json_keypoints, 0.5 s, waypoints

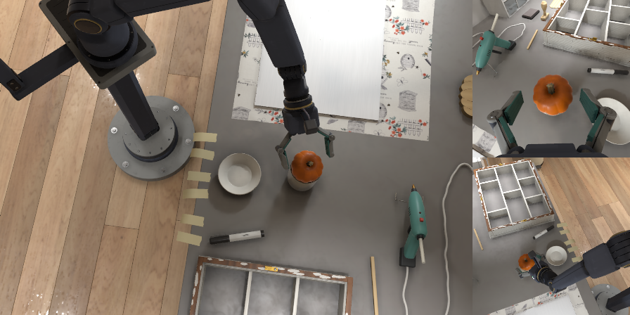R 581 210 126, 73 -29 -62, -37 -93 0, 96. Camera 727 -106 1255, -22 16 -96, 61 80 0
{"arm": {"points": [493.6, 245.7, 200.4, 602.5, 264.2, 125.7, 559.2, 156.6, 126.1]}}

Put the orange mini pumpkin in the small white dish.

{"arm": {"points": [502.9, 242.0, 191.5, 604.1, 242.9, 116.5, 576.0, 172.3, 116.3]}}
